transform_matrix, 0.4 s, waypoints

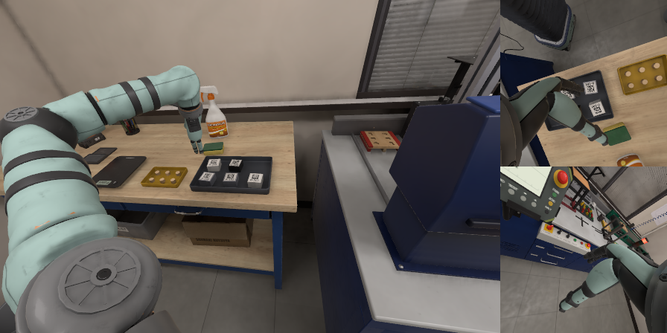R 281 -636 275, 0 0 -100, 100 0 0, 81, tips 13 -10 103, 18 89 104, 3 90 105. L 427 599 268, 37 70 -61, 29 54 79, 81, tips 13 10 103, 20 -89 104, 5 -89 105. Base. Head 41 32. Camera 132 57 569, 56 56 -61, 65 -75 -9
right matrix: 0.000 1.000 -0.002 0.281 1.000 0.000 0.002 -0.636 0.002 -0.002 -1.000 0.275; gripper: 0.081; thumb: 0.013 -0.010 0.103; index: 0.018 0.089 0.104; middle: 0.003 0.090 0.105
left matrix: -0.885 0.285 0.368 0.427 0.466 0.544 0.698 0.599 -0.001 0.789 -0.614 0.268; gripper: 0.081; thumb: 0.013 0.010 0.103; index: 0.020 -0.089 0.104; middle: 0.005 -0.089 0.105
base: 0.000 0.000 0.000
head: 0.721 0.551

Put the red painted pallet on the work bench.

right matrix: 0.000 1.000 -0.001 0.282 1.000 0.000 0.001 -0.636 0.001 -0.001 -1.000 0.274
left matrix: -0.885 0.285 0.369 0.427 0.466 0.544 0.698 0.599 -0.002 0.789 -0.614 0.267
base: 0.019 0.059 -0.178
head: 0.720 0.551
